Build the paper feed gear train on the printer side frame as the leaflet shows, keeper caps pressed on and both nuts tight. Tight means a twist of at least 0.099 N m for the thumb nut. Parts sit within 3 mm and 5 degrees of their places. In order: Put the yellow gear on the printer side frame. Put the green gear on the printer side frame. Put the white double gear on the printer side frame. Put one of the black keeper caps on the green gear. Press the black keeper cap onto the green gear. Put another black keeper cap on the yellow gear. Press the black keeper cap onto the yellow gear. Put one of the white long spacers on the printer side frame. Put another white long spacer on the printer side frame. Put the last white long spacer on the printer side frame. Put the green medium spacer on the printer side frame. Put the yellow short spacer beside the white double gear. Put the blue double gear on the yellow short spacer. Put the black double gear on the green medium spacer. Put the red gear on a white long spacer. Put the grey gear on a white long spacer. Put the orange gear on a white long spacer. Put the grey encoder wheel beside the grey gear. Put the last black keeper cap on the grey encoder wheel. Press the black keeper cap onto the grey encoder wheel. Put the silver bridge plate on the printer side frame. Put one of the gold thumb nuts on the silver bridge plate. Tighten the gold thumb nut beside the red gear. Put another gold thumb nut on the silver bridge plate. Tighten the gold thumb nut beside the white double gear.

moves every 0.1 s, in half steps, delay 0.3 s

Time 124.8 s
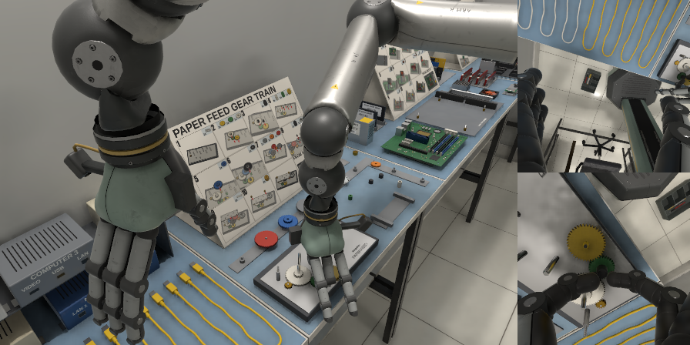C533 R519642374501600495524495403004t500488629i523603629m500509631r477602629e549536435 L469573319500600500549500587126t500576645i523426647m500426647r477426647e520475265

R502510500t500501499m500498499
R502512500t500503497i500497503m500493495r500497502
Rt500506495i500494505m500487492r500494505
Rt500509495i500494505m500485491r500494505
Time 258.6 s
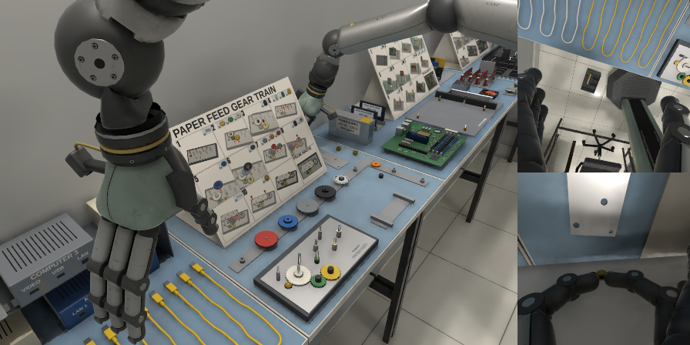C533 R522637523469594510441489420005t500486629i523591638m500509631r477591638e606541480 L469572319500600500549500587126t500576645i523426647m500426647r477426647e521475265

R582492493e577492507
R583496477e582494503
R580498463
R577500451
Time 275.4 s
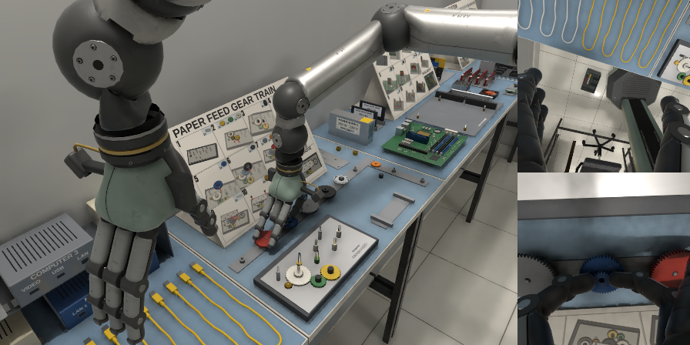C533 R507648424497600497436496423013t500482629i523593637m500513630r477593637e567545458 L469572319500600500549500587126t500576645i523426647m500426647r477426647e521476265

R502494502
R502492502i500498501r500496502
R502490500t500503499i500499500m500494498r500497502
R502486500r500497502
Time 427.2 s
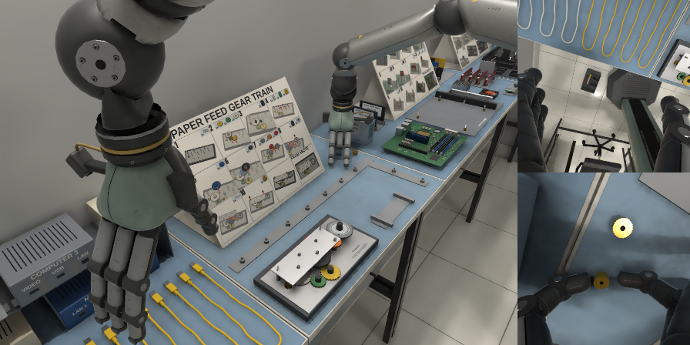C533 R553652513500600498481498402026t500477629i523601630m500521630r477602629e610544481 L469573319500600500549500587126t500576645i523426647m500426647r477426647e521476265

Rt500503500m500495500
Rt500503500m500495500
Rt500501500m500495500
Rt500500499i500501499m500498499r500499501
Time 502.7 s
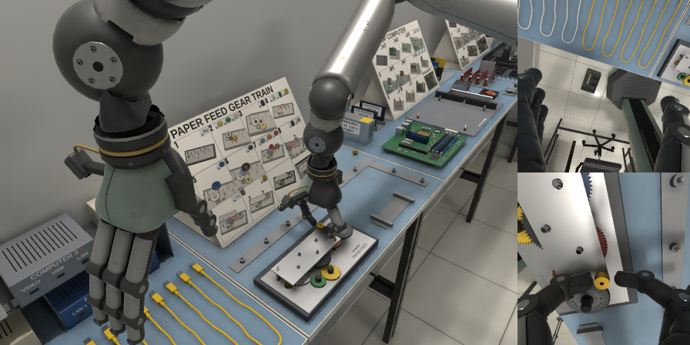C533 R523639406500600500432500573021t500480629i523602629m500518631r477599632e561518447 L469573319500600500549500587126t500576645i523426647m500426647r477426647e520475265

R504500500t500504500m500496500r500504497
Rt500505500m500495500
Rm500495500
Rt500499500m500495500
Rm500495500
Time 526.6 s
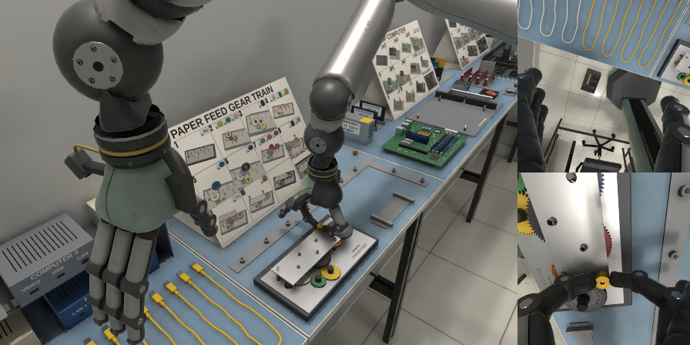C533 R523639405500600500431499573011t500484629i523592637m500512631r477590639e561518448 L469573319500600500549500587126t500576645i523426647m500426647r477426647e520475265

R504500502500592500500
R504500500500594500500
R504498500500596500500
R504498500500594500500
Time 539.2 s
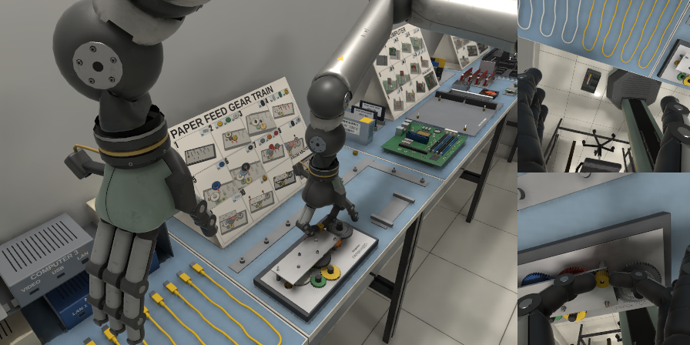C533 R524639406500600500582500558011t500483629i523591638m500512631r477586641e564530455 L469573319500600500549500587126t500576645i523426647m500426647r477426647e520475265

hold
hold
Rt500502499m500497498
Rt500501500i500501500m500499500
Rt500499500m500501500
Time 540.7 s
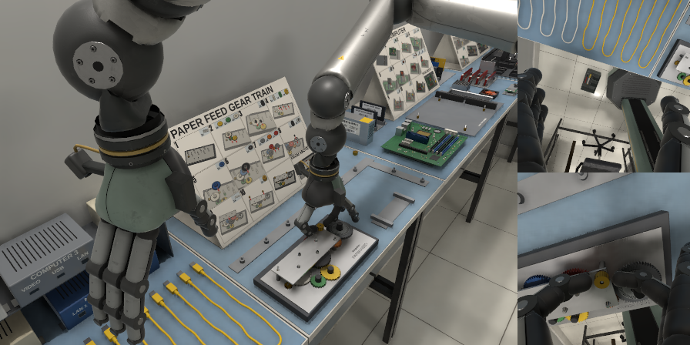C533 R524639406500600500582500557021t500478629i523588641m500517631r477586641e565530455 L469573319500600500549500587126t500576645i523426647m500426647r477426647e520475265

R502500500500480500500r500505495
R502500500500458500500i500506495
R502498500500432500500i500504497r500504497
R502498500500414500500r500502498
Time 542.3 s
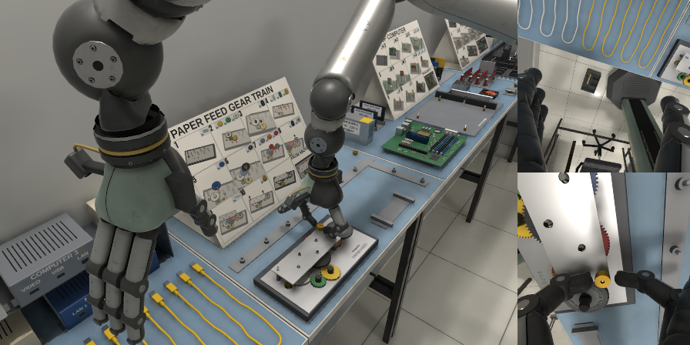C533 R523639406500600500431500573021t500480629i523601631m500519631r477602629e561518448 L469573319500600500549500587126t500576645i523426647m500426647r477426647e520475265

Rt500504500m500496500
Rt500505500m500495500
Rm500495500
Rt500499500m500494500
Rm500495500
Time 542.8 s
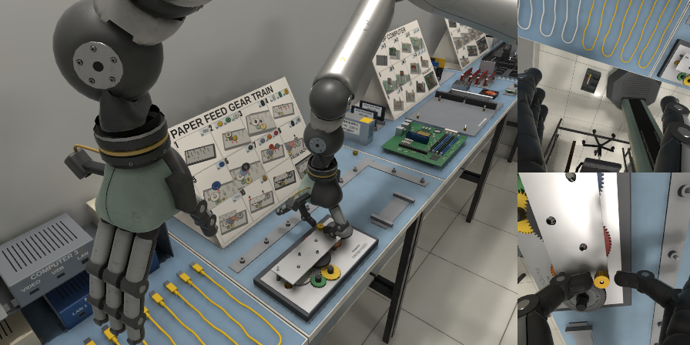C533 R523639406500600500429500570020t500480629i523601631m500518631r477602629e561518447 L469573319500600500549500587126t500576645i523426647m500426647r477426647e520475265

Rt500500499m500499499
Rt500503498i500501499m500497497r500497503
Ri500498502r500495504
Rt500504498i500496503m500496498r500494505
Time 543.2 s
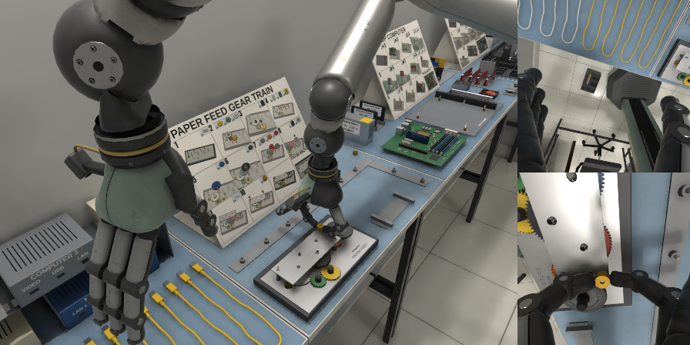C533 R523639406500600500429500570013t500482629i523600631m500512631r477602629e561518447 L469573319500600500549500587126t500576645i523426647m500426647r477426647e520475265

Rt500503499i500496503r500494505
Ri500496503r500494505
Ri500495503r500493505
R502498502500512502500i500495504r500493504
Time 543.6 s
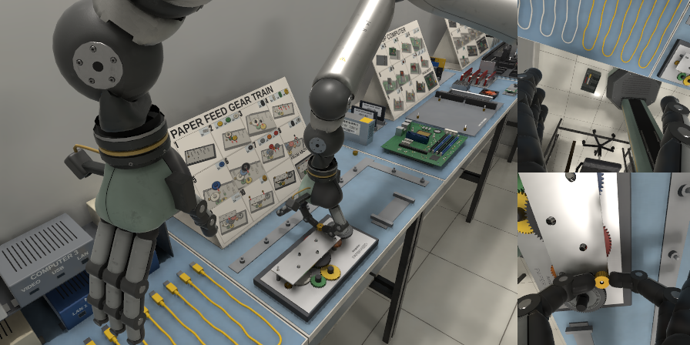C533 R523639406500600500429500570012t500483628i523598633m500512630r477598632e561518447 L469573319500600500549500587126t500576645i523426647m500426647r477426647e520475265

R502498502500530502500
R502498502500556500500i500496503r500496503
R502498502498578500500i500501499
R504498502498590500500
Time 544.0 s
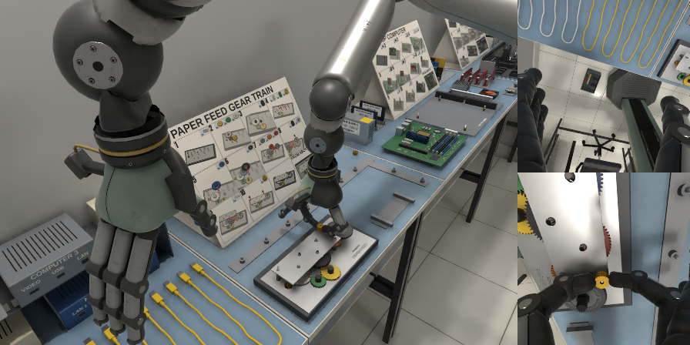C533 R523639406500600500434499575011t500483629i523592637m500512630r477590639e561519448 L469573319500600500549500587126t500576645i523426647m500426647r477426647e520475265

R504498502500594500500i500502499
R504498500500594500500i500499501r500500499e503520510
R504498500500596500500e502518508
R504498500500594500500i500501499r500500499
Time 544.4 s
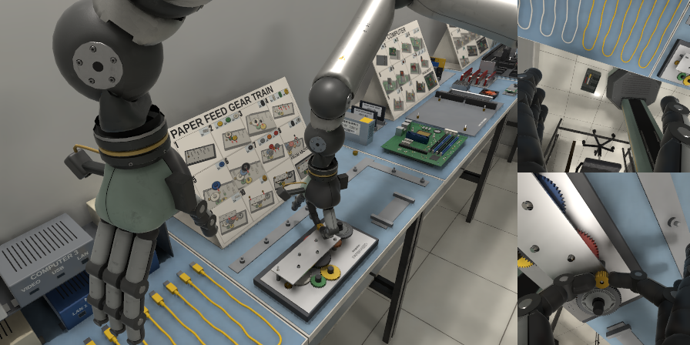C533 R523639406500600500477500597011t500483629i523591638m500512630r477588641e563522451 L469573319500600500549500587126t500576645i523426647m500426647r477426647e520475265

R504498500500594500500
R502498500500582500500
R502500498500564500500
R502498500500540500500
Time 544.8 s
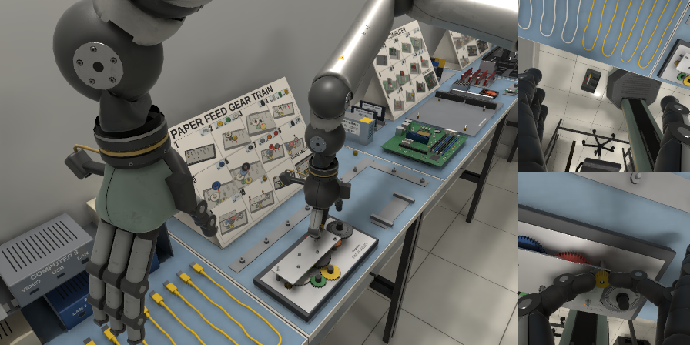C533 R524639406500600500553500585011t500483629i523591639m500512631r477587640e564528454 L469573319500600500549500587126t500576645i523426647m500426647r477426647e520475265

R504498500500516500500
Rm500497498
Rt500502499i500505496r500502499
Ri500504497
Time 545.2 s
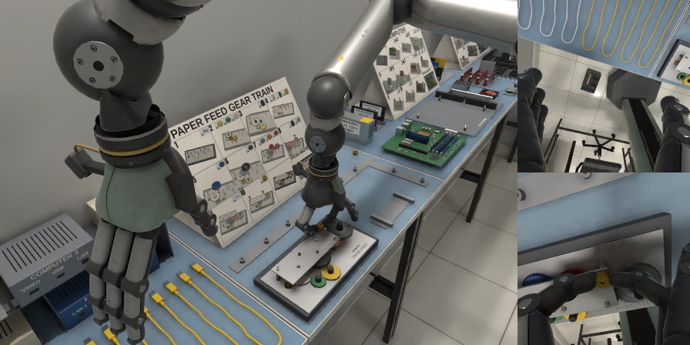C533 R524639406500600500582500558012t500483629i523590640m500512631r477587640e564530455 L469573319500600500549500587126t500576645i523426647m500426647r477426647e520475265

Rt500501500i500503498m500498500r500501500
Rt500499500i500500501m500499500r500499501
Rm500501500r500498501
Ri500499500
Rt500499500i500498502m500501500
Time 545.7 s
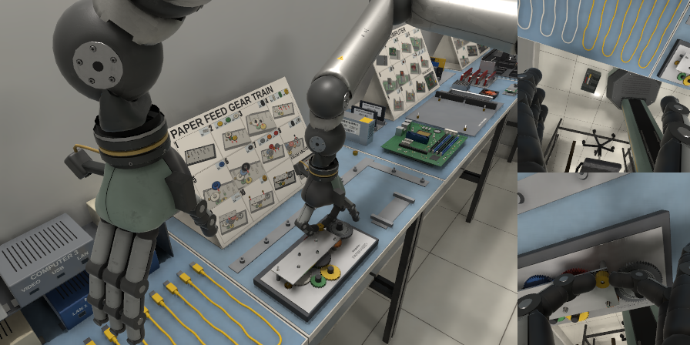C533 R524639406500600500582500557012t500483629i523590639m500512631r477588639e565530455 L469573319500600500549500587126t500576645i523426647m500426647r477426647e520475265

R502500500t500498500m500502500
Rt500496500m500504500
Ri500500501
Rt500498500i500507495m500504500r500506496
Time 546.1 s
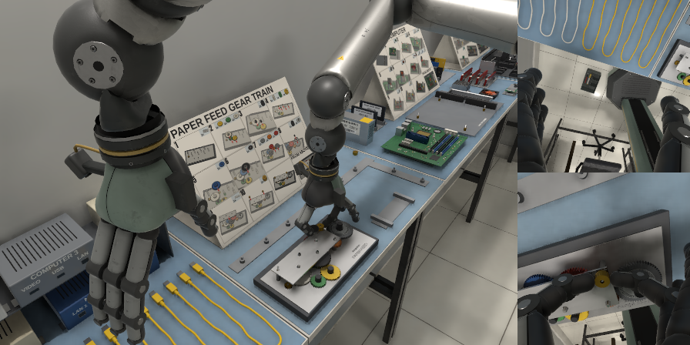C533 R524639406500600500582500557015t500481629i523589640m500514631r477586640e564530455 L469573319500600500549500587126t500576645i523426647m500426647r477426647e520475265

Rt500501500i500509494m500502500r500510494
R502498500500488500500t500501500i500506496r500510493
R502498500500468500500i500509493r500508494
R502498502500444502500i500508493r500507494
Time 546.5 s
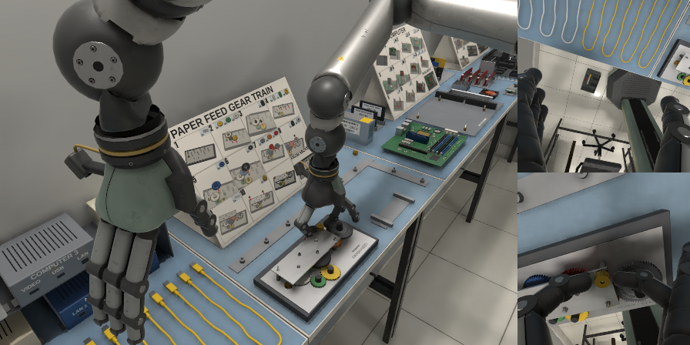C533 R524639406500600500582500557022t500478629i523590639m500518631r477589639e564530455 L469573319500600500549500587126t500576645i523426647m500426647r477426647e520475265

R502498502500424502500r500505496e495478490
R500500502500410500500r500503498
R498498500500406500500i500504496r500502499
R500498500500408500500r500502499
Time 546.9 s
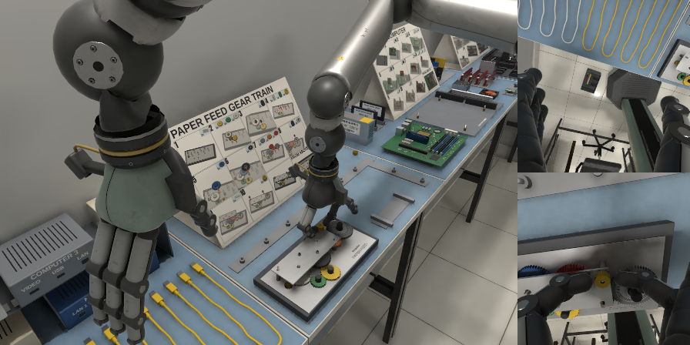C533 R524639406500600500567500574021t500479629i523598633m500518631r477598632e564529454 L469573319500600500549500587126t500576645i523426647m500426647r477426647e520475265

R502498502500406500500
R502500500500406500500
R502498500500408500500e493476482
R502498500500418500500e495478482
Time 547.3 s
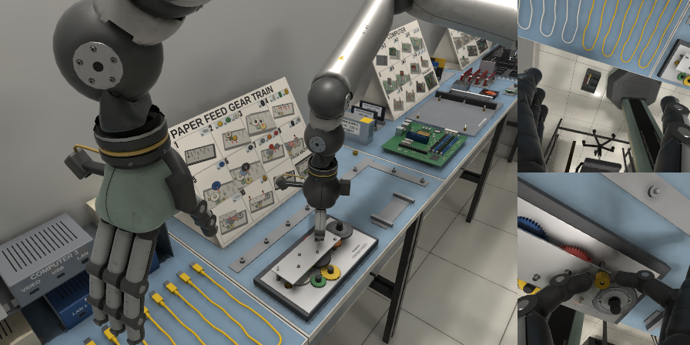C533 R523639406500600500496500600021t500479629i523599633m500518631r477603629e563523451 L469573319500600500549500587126t500576645i523426647m500426647r477426647e520475265

R500498500500436500500e495484486
R502500500500462500500
R502498502
hold
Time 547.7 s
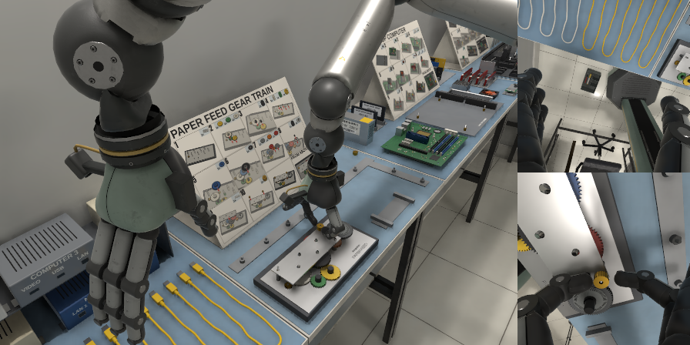C533 R523639406500600500442500581021t500479629i523599633m500518631r477603629e562519448 L469573319500600500549500587126t500576645i523426647m500426647r477426647e520475265

hold
Rm500499500
Rt500504500m500496500
Rt500505500m500494500
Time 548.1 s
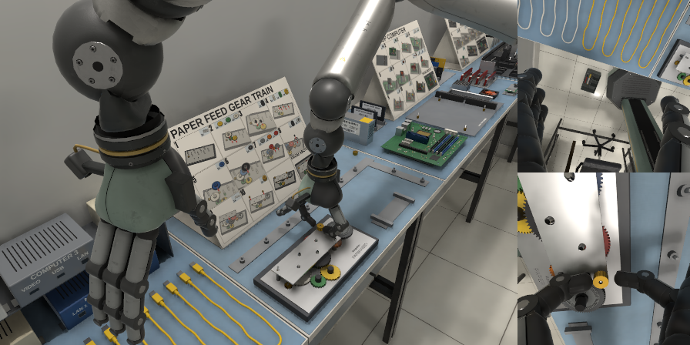C533 R523639406500600500429500570021t500479629i523599633m500518631r477603629e561518447 L469573319500600500549500587126t500576645i523426647m500426647r477426647e520475265

hold
R502498500t500499500m500494500
Rm500494500
Rt500499499m500499499
Rt500503499i500503497m500497498r500499501
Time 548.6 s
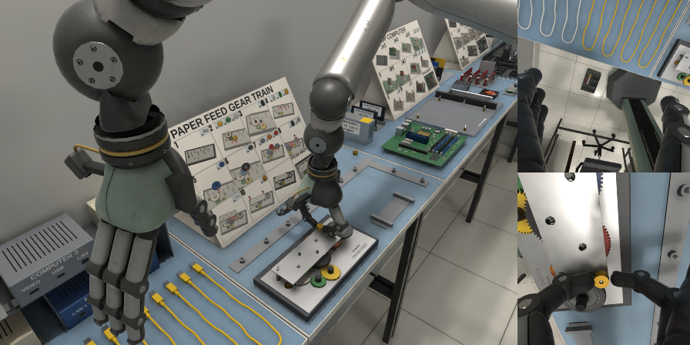C533 R523639406500600500429500570014t500482629i523599633m500514631r477603629e561518447 L469573319500600500549500587126t500576645i523426647m500426647r477426647e520475265

Rt500504498i500499500m500497497r500496504
Rt500505499i500498502r500494505
Ri500498502m500496498r500493505
R502498500500512500500r500495504
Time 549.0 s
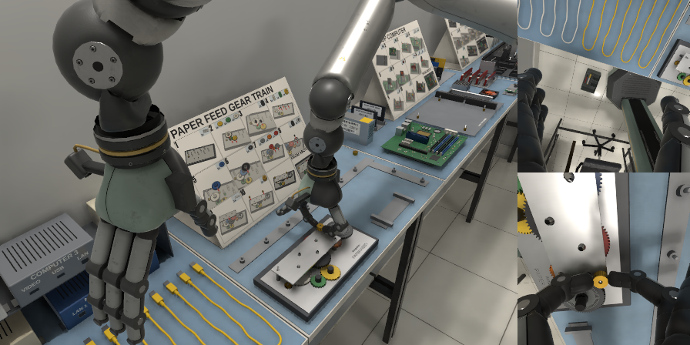C533 R523639406500600500429500571013t500481629i523598633m500511631r477603629e561518447 L469573319500600500549500587126t500576645i523426647m500426647r477426647e520475265

R504498502500530500500t500503499i500499500r500494505
R504498502500554500500i500499501r500493504
R504498502500578502500i500499501r500496503
R504500502500592502500i500496502
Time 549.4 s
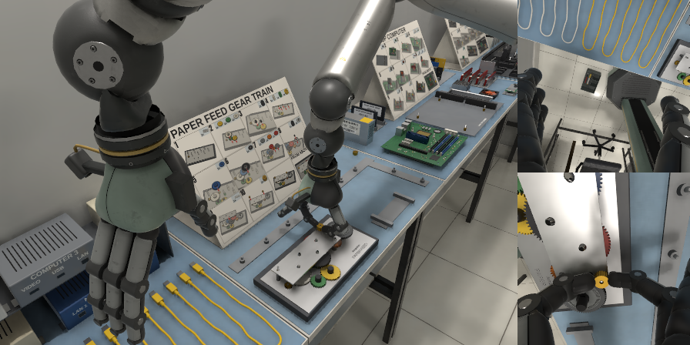C533 R523639406500600500431500573011t500483629i523595636m500511631r477596635e561518447 L469573319500600500549500587126t500576645i523426647m500426647r477426647e520475265

R504500502498594500500i500499501r500497502
R506500502498594500500r500498501e505520512
R506500500500594500500i500498501r500499500
R504498498500594500500i500499500r500499500
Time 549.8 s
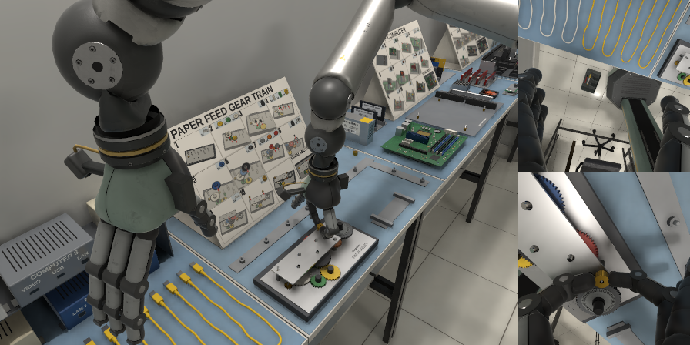C533 R523639406500600500486500599012t500482629i523592638m500512631r477591638e563524452 L469573319500600500549500587126t500576645i523426647m500426647r477426647e520475265

R504498500500592500500i500500499r500498501
R502498500500584500500
R502500500500562500500
R502500500500538500500
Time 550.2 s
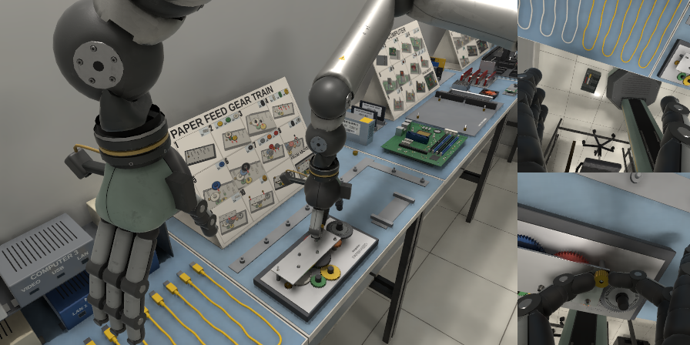C533 R524639406500600500545500589011t500483629i523589640m500512631r477589639e564527453 L469573319500600500549500587126t500576645i523426647m500426647r477426647e520475265

R502498500500516500500
hold
hold
Rt500502499i500504497m500497499
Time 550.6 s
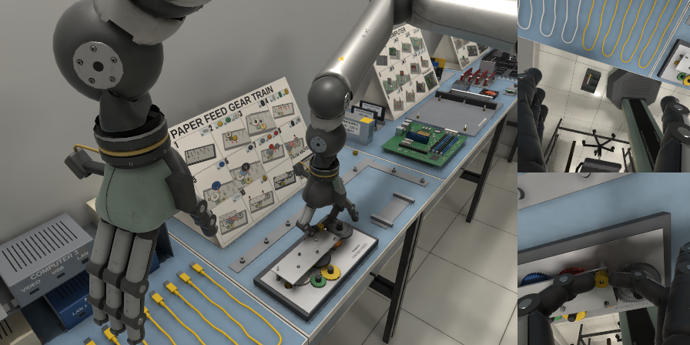C533 R524639406500600500582500557011t500483629i523588640m500511631r477587641e565530455 L469573319500600500549500587126t500576645i523426647m500426647r477426647e520475265

Rt500501500i500501499m500499500
Rt500499500i500501500m500501500
hold
Rt500498500
Rm500501500
Rt500496500m500504500
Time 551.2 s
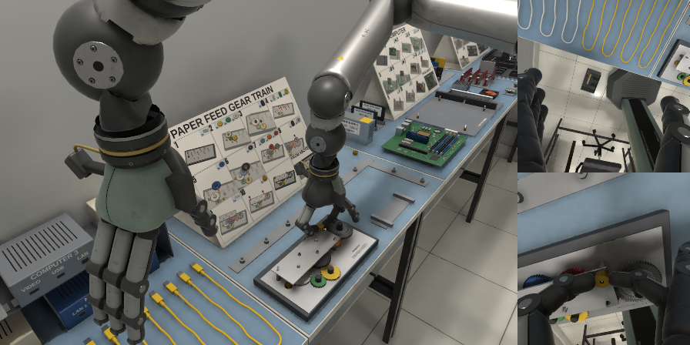C533 R524639406500600500582500557013t500482629i523587641m500513631r477587641e565530455 L469573319500600500549500587126t500576645i523426647m500426647r477426647e520475265

Rm500505500
Rt500498500i500503498r500504498
Rt500500499i500508494r500510494
Rt500501500i500510493r500512492
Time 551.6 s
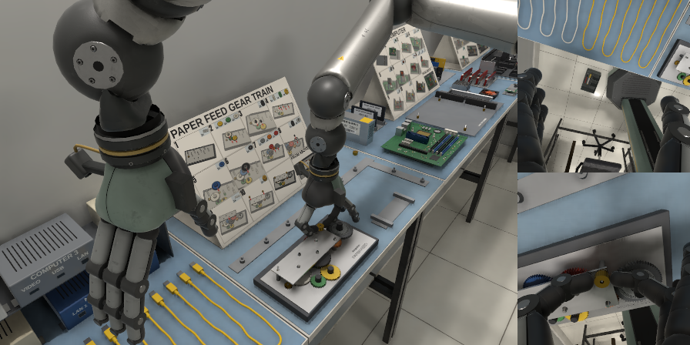C533 R524639406500600500582500557017t500480629i523589640m500515631r477587641e565530455 L469573319500600500549500587126t500576645i523426647m500426647r477426647e520475265

Rt500501500i500509493r500510492
R502500500500496500500i500507494
R502500500500478500500i500504496r500504496
R502498500500458500500r500503498
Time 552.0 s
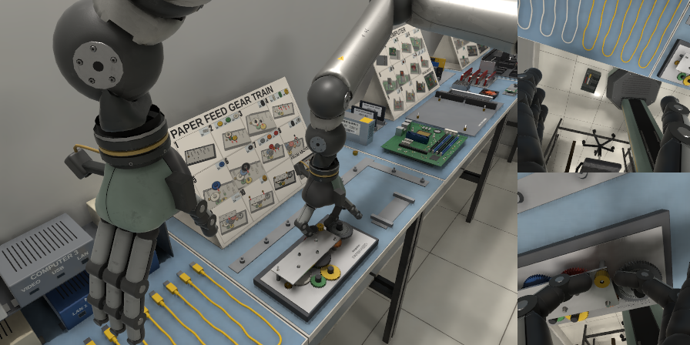C533 R524639406500600500582500557021t500479629i523598633m500518631r477598633e564530455 L469573319500600500549500587126t500576645i523426647m500426647r477426647e520475265

R500498500500432502500i500504496r500502498e495480490
R500498500500414500500i500502498r500504496
R502498502500406500500r500504497
R502498502500408500500
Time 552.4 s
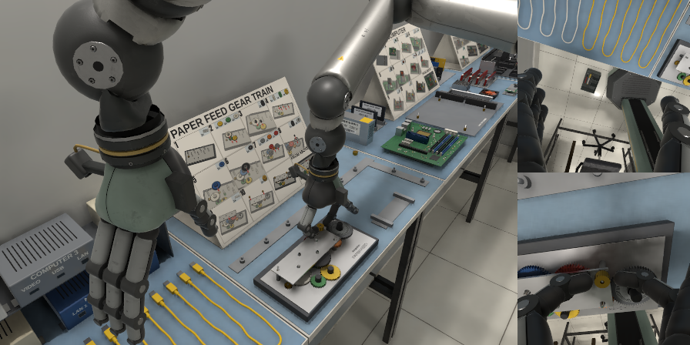C533 R524639406500600500568500573021t500480629i523598633m500518631r477599633e564529455 L469573319500600500549500587126t500576645i523426647m500426647r477426647e520475265

R502498500500406500500i500505496
R502498500500406500500
R500498500500408500500e493476482
R500498500500412500500e493476482
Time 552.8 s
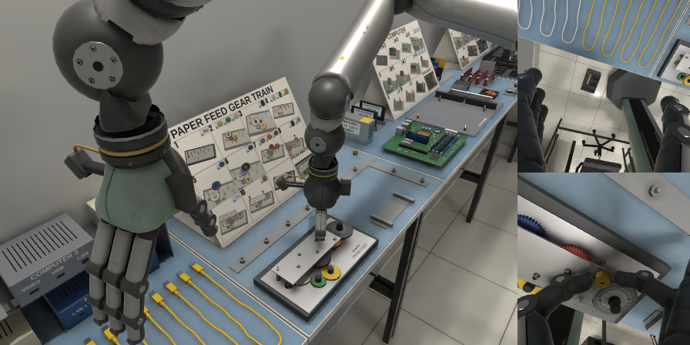C533 R523639406500600500505500600021t500480629i523597634m500518631r477602629e563524452 L469573319500600500549500587126t500576645i523426647m500426647r477426647e520475265

R502498500500428500500i500502498e495482486
R502500500500448500500e497488490
R502500500498472500500e498496496
Ri500502498
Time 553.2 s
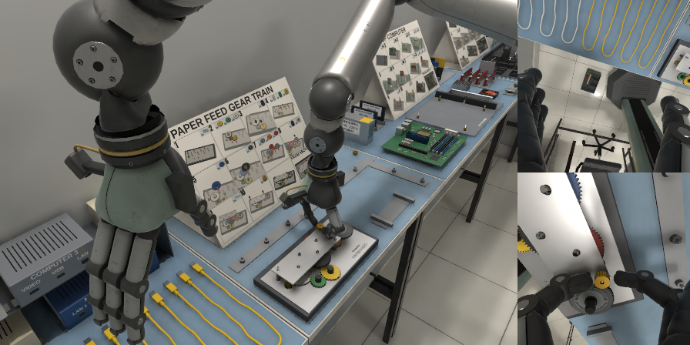C533 R523639406500600501438500578021t500480629i523601630m500518631r477603629e561519448 L469573319500600500549500587126t500576645i523426647m500426647r477426647e520475265

Ri500503497
hold
Rt500502500i500502498m500497499
Rt500505500m500494499
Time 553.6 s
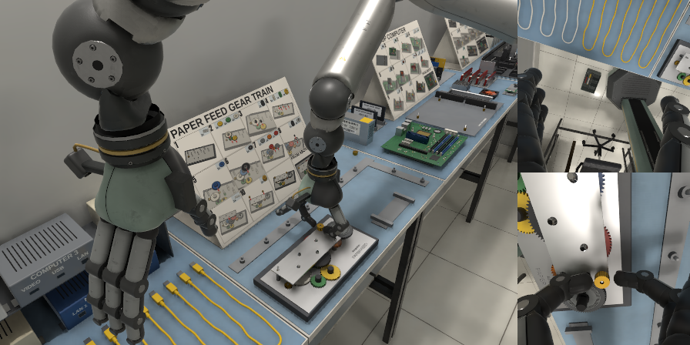C533 R523639406500600500428500570021t500480629i523600631m500518631r477603629e561518447 L469573319500600500549500587126t500576645i523426647m500426647r477426647e520475265

R504500502t500505500
Rt500505500m500495500
Rt500499500m500498500
Rt500502498i500502498m500495497r500498502
Rt500505496i500499501m500490494r500494505
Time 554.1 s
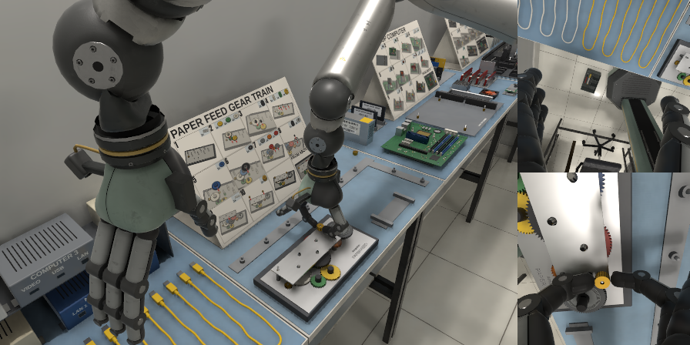C533 R523639406500600500429500570014t500483629i523600632m500514630r477603629e561518448 L469573319500600500549500587126t500576645i523426647m500426647r477426647e520475265

Rt500508495i500495504m500487492
R502498500i500493505r500494505
Rt500509496i500493505m500487493r500494505
Ri500493505r500494505
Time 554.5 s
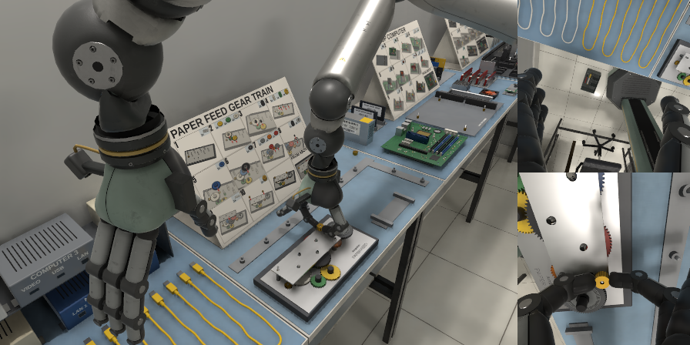C533 R523640406500600500429500570010t500484628i523598633m500511629r477598633e561518448 L468573319500600500549500587126t500576645i523426647m500426647r477426647e520475265

Ri500493504r500493505
Ri500493504
hold
Ri500495503r500497502
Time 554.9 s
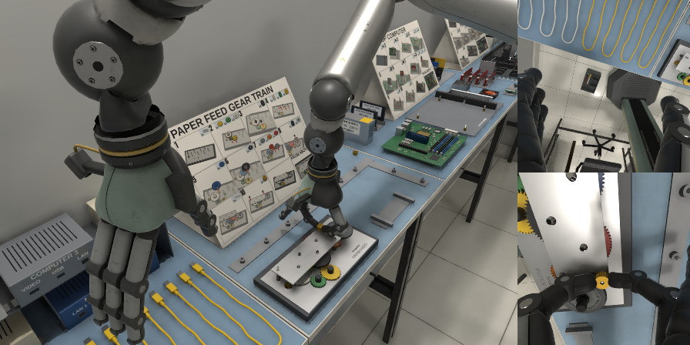C533 R523640406500600500429500570009t500484628i523591639m500511630r477593637e561518448 L469573319500600500549500587126t500576645i523426647m500426647r477426647e520475265

Ri500495503r500496502
hold
hold
R502496502i500499500r500497502
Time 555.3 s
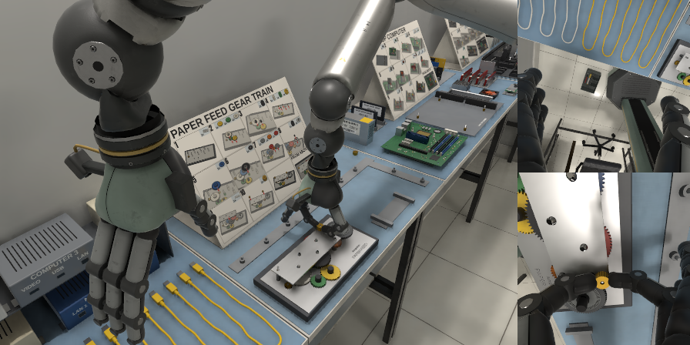C533 R523640406500600500429500570009t500484628i523584643m500511630r477588640e561518448 L469573319500600500549500587126t500576645i523426647m500426647r477426647e520475265

Rr500496502
hold
Ri500498501r500498501
Rr500498501
R502498502500502500500
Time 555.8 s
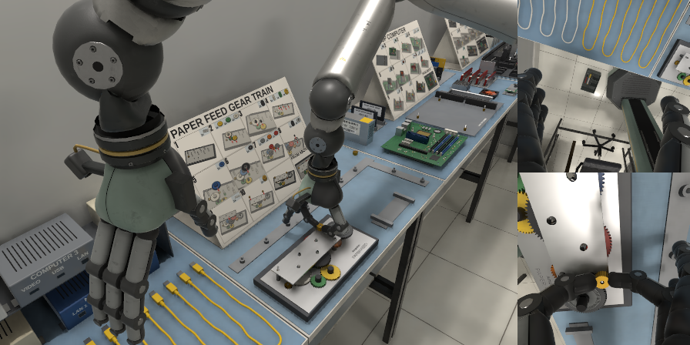C533 R523639406500600500429500570009t500484629i523580644m500511630r477581644e561518448 L469573319500600500549500587126t500576645i523426647m500426647r477426647e520475265

R502498502500506500500
R502498500500508502500
R502498502500508502500
R502496502500506500500
R502498502500508500500
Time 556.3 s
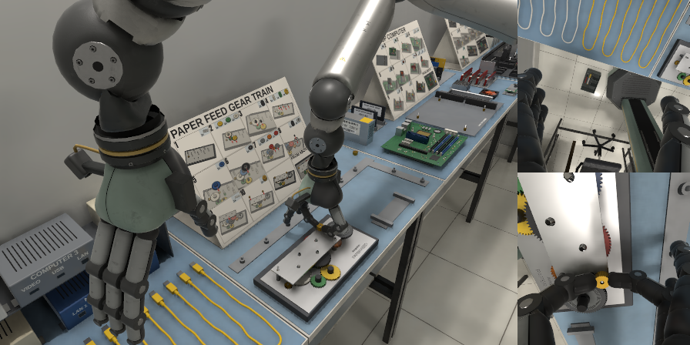C533 R523640406500600500431500573009t500484629i523578645m500511630r477580645e561518448 L469573319500600500549500587126t500576645i523426647m500426647r477426647e520475265

R502498502500508500500
R502496502500508500500
R502498502500508500500
R502498502500508500500
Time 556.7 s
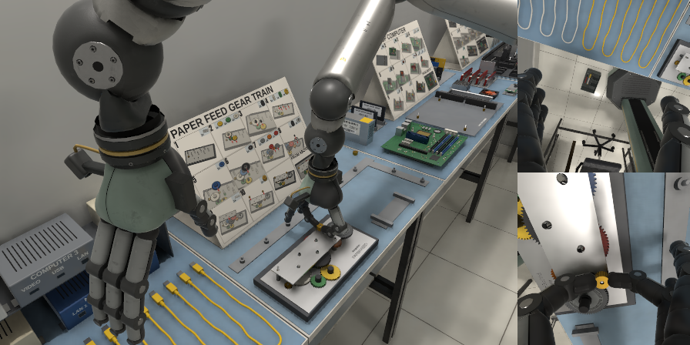C533 R523639406500600500436500577009t500484629i523578645m500511630r477580645e562519448 L469573319500600500549500587126t500576645i523426647m500426647r477426647e520475265

R502498502500508500500
R502498502500508500500
R502498502500508500500
R502498502500508500500
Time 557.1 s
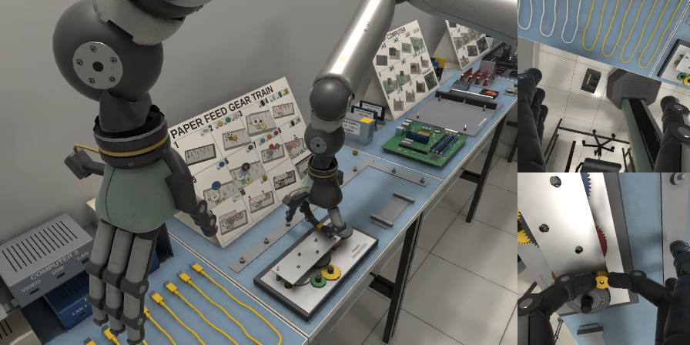C533 R523639406500600500440500580009t500484629i523578645m500511630r477580645e562519448 L469573319500600500549500587126t500576645i523426647m500426647r477426647e520475265

R502498502500508500500
R502498502498508500500
R502498502498508500500
R502498502500510500500
